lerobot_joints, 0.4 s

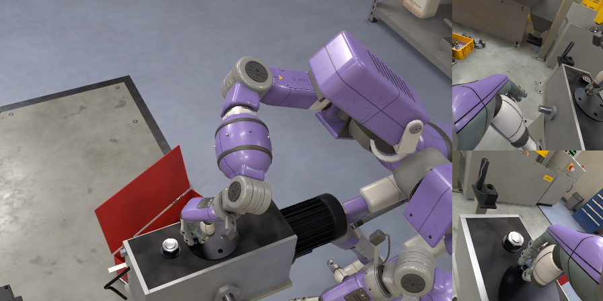R joints 161 12 -109 88 83 -98 124, 650 -45 641, 0 1 -100, 61 -79 0, 0, tips 10 39 123, 27 57 126, 4 48 122, -10 43 55. L joints 58 71 11 144 80 -75 95, 488 177 676, 7 -74 -66, -91 -33 27, 96, tips 15 12 123, 21 -106 124, 4 -106 125, -13 -107 122. Torso joints 5. Camera 959 648 1690, -33 -62 -71, -90 43 4
{"right_j1.pos": 160.7, "right_j2.pos": 11.9, "right_j3.pos": -109.4, "right_j4.pos": 88.5, "right_j5.pos": 82.6, "right_j6.pos": -97.7, "right_j7.pos": 124.0, "right_grip.pos": 0, "right_thumb_x.pos": 10.3, "right_thumb_y.pos": 39.4, "right_thumb_z.pos": 123.2, "right_index_x.pos": 26.6, "right_index_y.pos": 57.2, "right_index_z.pos": 125.6, "right_middle_x.pos": 4.2, "right_middle_y.pos": 47.8, "right_middle_z.pos": 122.2, "right_ring_x.pos": -9.9, "right_ring_y.pos": 43.3, "right_ring_z.pos": 55.2, "left_j1.pos": 58.4, "left_j2.pos": 71.2, "left_j3.pos": 10.7, "left_j4.pos": 144.1, "left_j5.pos": 80.4, "left_j6.pos": -74.6, "left_j7.pos": 95.5, "left_grip.pos": 100, "left_thumb_x.pos": 15.0, "left_thumb_y.pos": 12.0, "left_thumb_z.pos": 123.1, "left_index_x.pos": 21.1, "left_index_y.pos": -105.6, "left_index_z.pos": 124.2, "left_middle_x.pos": 3.9, "left_middle_y.pos": -106.2, "left_middle_z.pos": 125.3, "left_ring_x.pos": -12.6, "left_ring_y.pos": -106.9, "left_ring_z.pos": 121.5, "t1.pos": 4.9}

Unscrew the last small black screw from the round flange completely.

{"right_j1.pos": 159.9, "right_j2.pos": 15.6, "right_j3.pos": -108.0, "right_j4.pos": 92.8, "right_j5.pos": 78.5, "right_j6.pos": -94.6, "right_j7.pos": 117.6, "right_grip.pos": 0, "right_thumb_x.pos": 17.6, "right_thumb_y.pos": 63.6, "right_thumb_z.pos": 112.5, "right_index_x.pos": 21.5, "right_index_y.pos": 43.1, "right_index_z.pos": 120.1, "right_middle_x.pos": 4.7, "right_middle_y.pos": 42.5, "right_middle_z.pos": 118.9, "right_ring_x.pos": -9.9, "right_ring_y.pos": 42.5, "right_ring_z.pos": 55.8, "left_j1.pos": 58.8, "left_j2.pos": 71.4, "left_j3.pos": 10.3, "left_j4.pos": 144.0, "left_j5.pos": 80.4, "left_j6.pos": -74.5, "left_j7.pos": 95.6, "left_grip.pos": 100, "left_thumb_x.pos": 15.0, "left_thumb_y.pos": 11.9, "left_thumb_z.pos": 123.1, "left_index_x.pos": 21.1, "left_index_y.pos": -105.6, "left_index_z.pos": 124.2, "left_middle_x.pos": 3.9, "left_middle_y.pos": -106.2, "left_middle_z.pos": 125.3, "left_ring_x.pos": -12.6, "left_ring_y.pos": -106.9, "left_ring_z.pos": 121.5, "t1.pos": 4.6}
